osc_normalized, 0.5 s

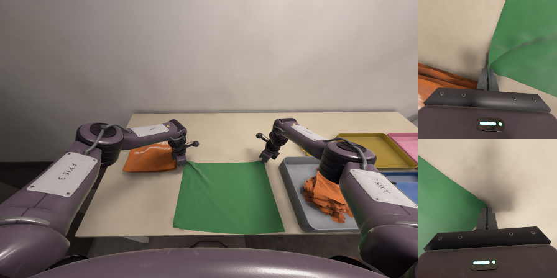R 583 -314 23, 0 4 -100, 71 -70 -2, 1. L 564 144 25, 0 0 -100, -96 -26 0, 2. Base. Head 0 50. Camera 135 -1 762, 64 0 -77, 0 -100 0

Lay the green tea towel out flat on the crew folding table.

[0.013, -0.009, -0.025, 0.002, 0.003, -0.011, 0.70, 0.023, 0.037, -0.022, 0.000, 0.000, 0.000, 0.69, 0.000, 0.000, 0.000, 0.000, 0.000]
